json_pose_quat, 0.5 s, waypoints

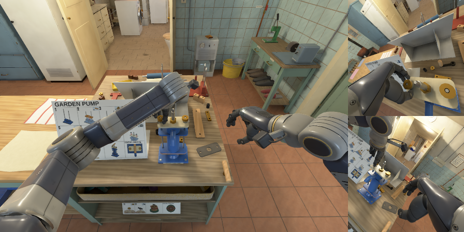R 458 -198 330, 25 18 -95, 92 26 29, 46, tips 15 16 124, 24 77 126, 6 78 125, -10 40 66, -21 39 59. L 587 54 267, 0 0 -100, -81 -58 0, 31, tips 15 -23 124, 24 -68 126, 6 -70 125, -10 -41 66, -21 -39 59. Base. Head 0 43. Camera 117 -1 717, 73 0 -68, 0 -100 0
{"right": {"position": [0.458, -0.198, 0.330], "rotation": [0.046, 0.589, 0.793, 0.151], "gripper": 0.046, "thumb": [0.015, 0.016, 0.124], "index": [0.024, 0.077, 0.126], "middle": [0.006, 0.078, 0.125], "ring": [-0.010, 0.040, 0.066], "little": [-0.021, 0.039, 0.059]}, "left": {"position": [0.587, 0.054, 0.267], "rotation": [0.001, -0.890, 0.456, -0.001], "gripper": 0.031, "thumb": [0.015, -0.023, 0.124], "index": [0.024, -0.068, 0.126], "middle": [0.006, -0.070, 0.125], "ring": [-0.010, -0.041, 0.066], "little": [-0.021, -0.039, 0.059]}, "base": [0.000, 0.000, 0.000], "head": [0.001, 0.750]}

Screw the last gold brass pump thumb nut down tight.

{"right": {"ring": [-0.009, 0.039, 0.065]}, "left": {"position": [0.587, 0.054, 0.268], "rotation": [0.001, -0.888, 0.459, 0.001], "gripper": 0.005, "thumb": [0.018, -0.051, 0.116], "index": [0.022, -0.049, 0.121], "middle": [0.006, -0.053, 0.121], "ring": [-0.010, -0.041, 0.063], "little": [-0.021, -0.039, 0.057]}, "base": [0.000, 0.000, 0.001], "head": [-0.003, 0.749]}
